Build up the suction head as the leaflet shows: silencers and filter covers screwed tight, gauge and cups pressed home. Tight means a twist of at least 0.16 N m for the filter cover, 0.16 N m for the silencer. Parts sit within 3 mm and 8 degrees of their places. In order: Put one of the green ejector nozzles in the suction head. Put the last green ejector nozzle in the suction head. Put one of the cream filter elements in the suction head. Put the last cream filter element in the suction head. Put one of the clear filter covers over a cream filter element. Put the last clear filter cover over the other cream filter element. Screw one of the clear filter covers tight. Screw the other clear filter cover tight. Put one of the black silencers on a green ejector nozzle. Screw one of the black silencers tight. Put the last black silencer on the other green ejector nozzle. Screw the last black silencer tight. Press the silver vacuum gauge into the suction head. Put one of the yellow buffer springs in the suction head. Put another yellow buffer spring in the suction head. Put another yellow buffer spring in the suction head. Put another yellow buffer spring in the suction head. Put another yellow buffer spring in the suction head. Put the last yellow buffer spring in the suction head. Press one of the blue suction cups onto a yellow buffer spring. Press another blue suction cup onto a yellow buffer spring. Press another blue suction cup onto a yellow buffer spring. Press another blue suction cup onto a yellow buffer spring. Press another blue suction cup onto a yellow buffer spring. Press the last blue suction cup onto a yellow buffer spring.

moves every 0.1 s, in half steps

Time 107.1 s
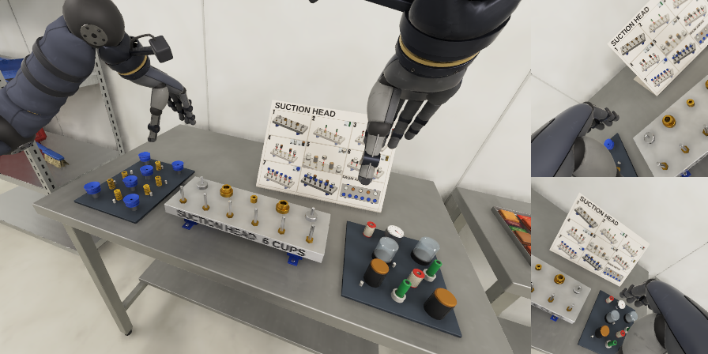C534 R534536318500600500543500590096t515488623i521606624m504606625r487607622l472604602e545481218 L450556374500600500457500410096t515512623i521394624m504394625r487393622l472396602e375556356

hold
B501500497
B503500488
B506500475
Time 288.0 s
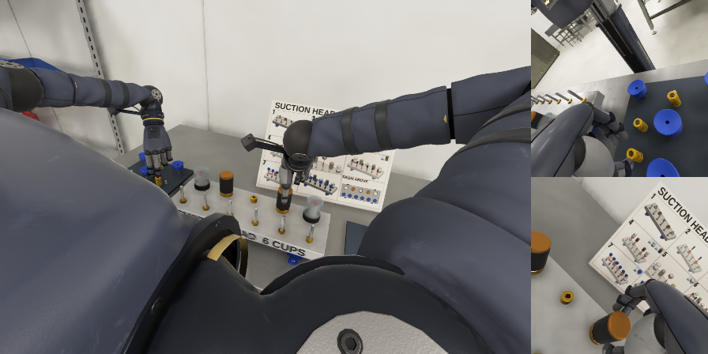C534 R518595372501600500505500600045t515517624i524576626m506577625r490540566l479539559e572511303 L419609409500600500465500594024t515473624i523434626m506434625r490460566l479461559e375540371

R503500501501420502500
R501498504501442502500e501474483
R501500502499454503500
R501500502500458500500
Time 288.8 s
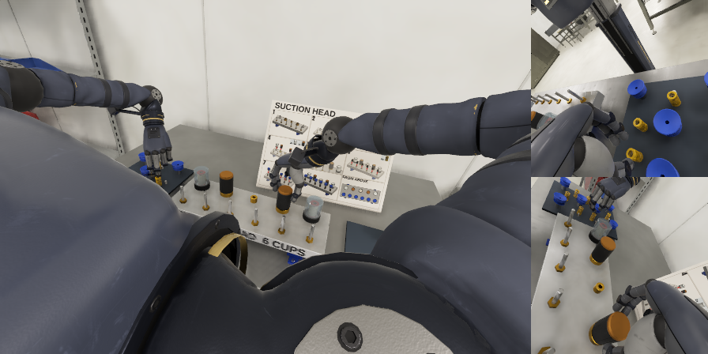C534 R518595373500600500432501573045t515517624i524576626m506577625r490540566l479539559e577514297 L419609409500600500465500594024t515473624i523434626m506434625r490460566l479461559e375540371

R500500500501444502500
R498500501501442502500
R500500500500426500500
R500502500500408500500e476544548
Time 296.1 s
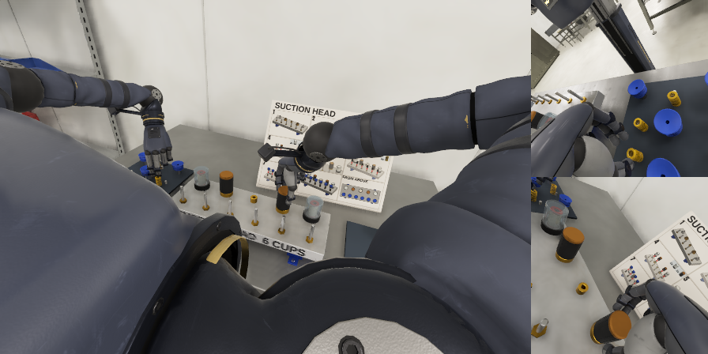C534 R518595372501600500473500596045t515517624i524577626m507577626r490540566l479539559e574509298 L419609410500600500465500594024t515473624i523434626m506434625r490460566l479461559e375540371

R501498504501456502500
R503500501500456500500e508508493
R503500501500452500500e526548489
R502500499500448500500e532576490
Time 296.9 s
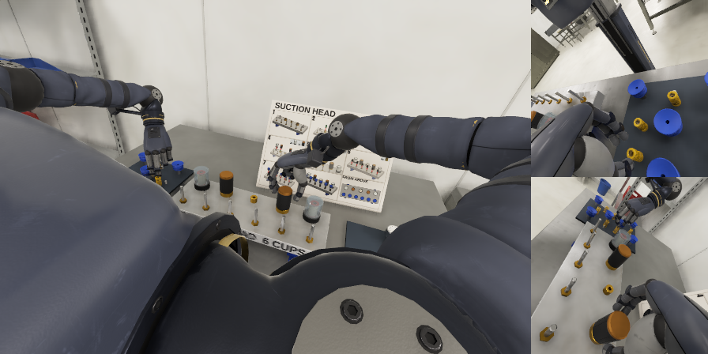C534 R518595372500600500418500557045t515517624i524577626m507577626r490540566l479539559e580526297 L419609410500600500465500594024t515473624i523434626m506434625r490460566l479461559e375540371

R498500501500412500500e476542548
R501502502500398500500
R501502502500388500500e441522578
R498502501500382500500
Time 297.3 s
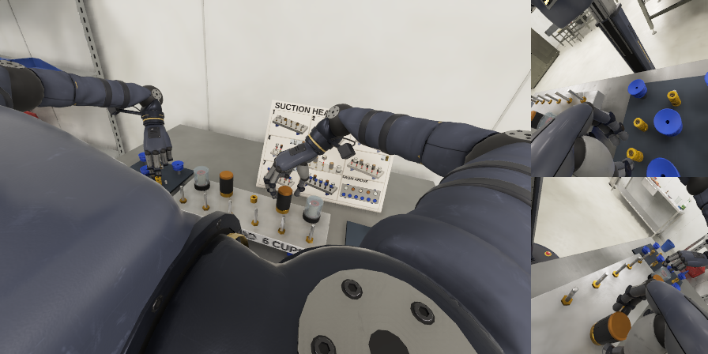C534 R518595372500600500402500480045t515517624i524577626m507577626r490540566l479539559e572533310 L419609410500600500465500594024t515473624i523434626m506434625r490460566l479461559e375540371

R498498501500380500500e419510581
R497500499499378498500
R500500500501380496500t500501500i500498500m500499500e415490563
R500502500501412496500t500505500i500494500m500494500
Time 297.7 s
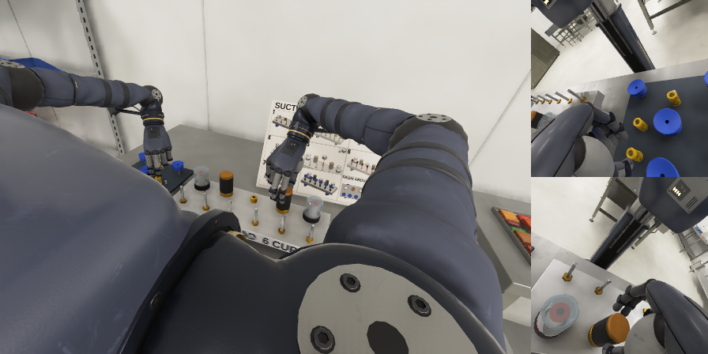C534 R518595372498600500454499411045t515517624i524576626m507577626r490540566l479539559e555535326 L419609410500600500465500594024t515473624i523434626m506434625r490460566l479461559e375540371

R503498501501458496500
Rt500505500i500494500m500494500
Rt500504500i500494500m500494500
Rt500499500i500494500m500494500
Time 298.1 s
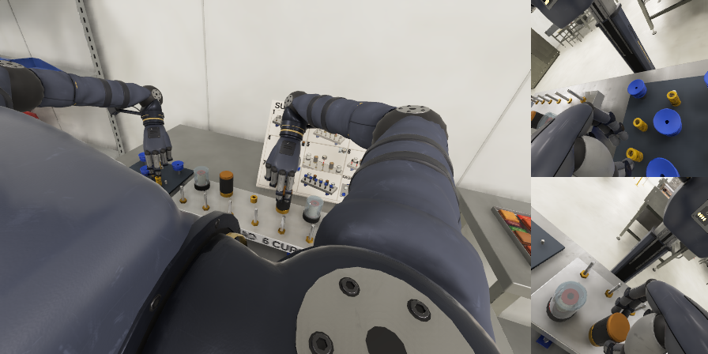C534 R518595372500600500472500404033t514521624i524569626m507570626r490540566l479539559e551534328 L419609410500600500465500594024t515473624i523434626m506434625r490460566l479461559e375540371

Rt501501500i500498500m500499500
R501500502500500500500t502510498i499496498m500496498r500500499l500500499
R501500502t502519496i498493498m499493497r500500497l500500497
Rt502521495i498489497m499491496l501500497
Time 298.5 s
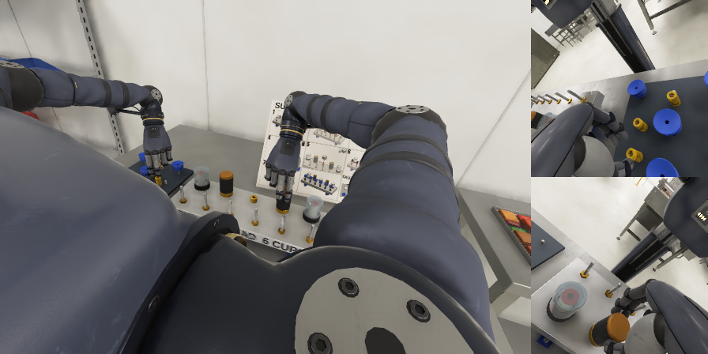C534 R518595372500600500472500404032t514522624i524569626m507569626r490540565l478539559e551534328 L419609410500600500465500594024t515473624i523434626m506434625r490460566l479461559e375540371

Rr500500497
R500500500500532500500t503520495i499488497m500489496r500500497l501501498
R500500500500580500500l500500498e548504468
R500500500500610500500m500490497r500500497l500500498 L499500498
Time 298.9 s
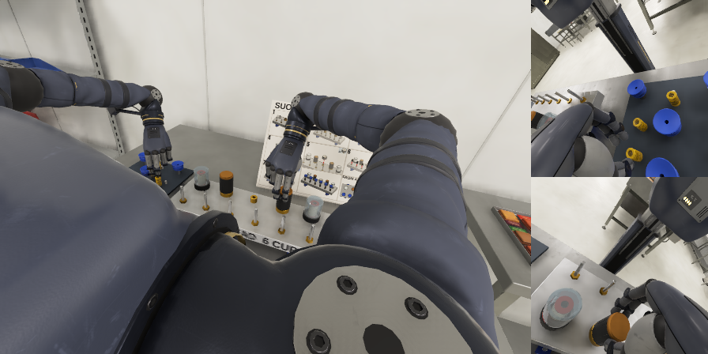C534 R518595373500600500446500416030t515523624i525568626m506568625r490540561l479540555e556535325 L419609410500600500465500594024t515473624i523434626m506434625r490460566l479461559e375540371

R500500500500618500500t502520495l500500498e581498432
R500500500501622502500r500501497l500501498
R502500499503622501500e579482413
R502500499503614501500 L501500502
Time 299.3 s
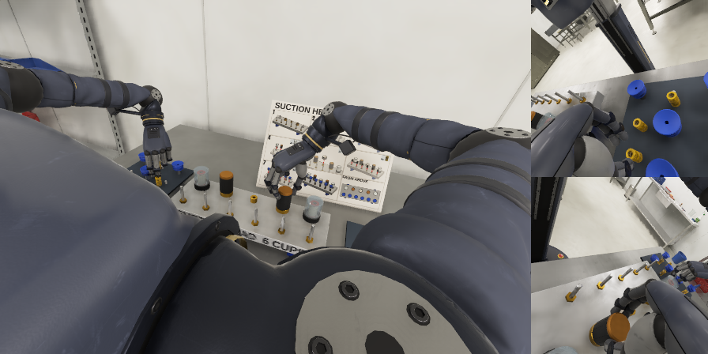C534 R518595373501600500401501489030t514523624i525568626m506568625r490541558l479541553e573533309 L419609409500600500465500594024t515473624i523434626m506434625r490460566l479461559e375540371

R502500499501604502500r499501499l500501498
R503500501501594502500e531460446
R502500499501578502500
R500500500502562499500r500501499e500442481
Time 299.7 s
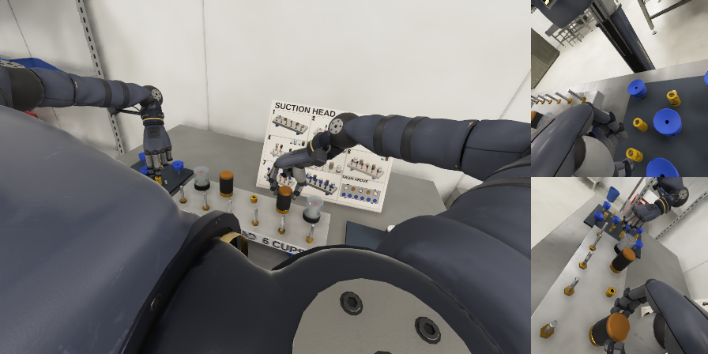C534 R518595373499600500417500555030t514523624i525568626m506568625r490542557l478542551e580525297 L419609410500600500465500593024t515473624i523434626m506434625r490460566l479461559e375540371

R500500500501554497500e486432496
R502500499500552500500e476424504
R502500499500550500500e478436503
R501500497500548500500e486468502
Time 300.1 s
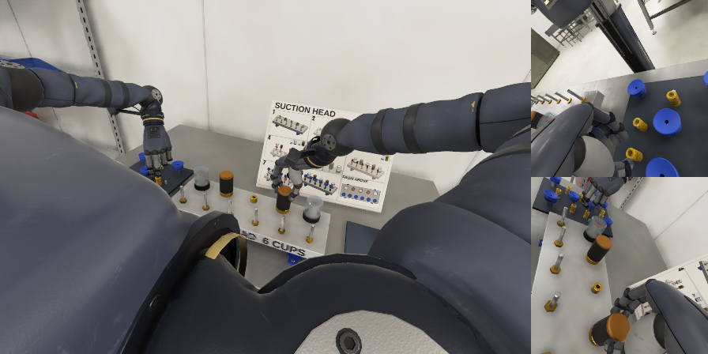C534 R518595373500600500444500583030t514523624i525568626m506568625r490542556l478542551e576511297 L419609410500600500465500594024t515473624i523434626m506434625r490460566l479461559e375540371

R501500497500548500500e502506499
R501500497500550500500e513534500
R501500497500550500500e515546501
R502502499500562500500e510558511
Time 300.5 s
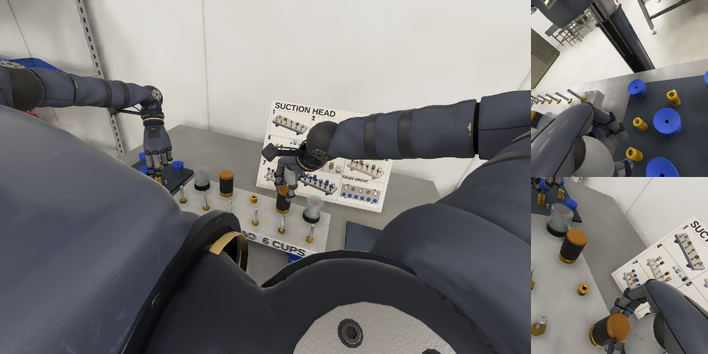C534 R518595373500600500477500597030t514524624i525568626m506568626r490542556l478542551e577515297 L419609410500600500465500594024t515473624i523434626m506434625r490460566l479461559e375540371

R502502499498586501500
R501500497498606501500
R502500499499616498500
R502500499499620498500e429508586
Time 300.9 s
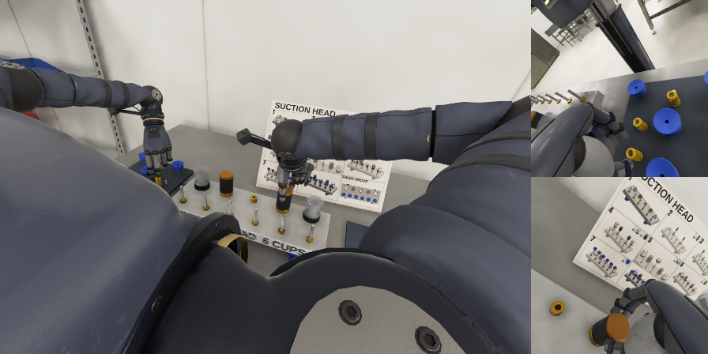C534 R518595373499600500548500588030t515523624i525568626m506568625r490542556l478542551e571522308 L419609410500600500465500594024t515473624i523434626m506434625r490460566l479461559e375540371

R499500498498622501500e418500583
R499500498498622501500e418504573
R501500497497620499500t507520495i497488497r500501500e423506561
R501500497497620499500e423482548
